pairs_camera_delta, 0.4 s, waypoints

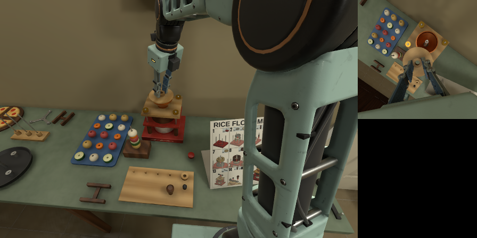R -68 -111 626, -17 56 81, 70 -51 50, 27. Base. Head 4 46. Camera 706, 0 -69 -72

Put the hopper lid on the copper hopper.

position x=-8 y=-56 z=+57 rotation rx=+0.1 ry=+4.5 rz=+4.4 grip=-10
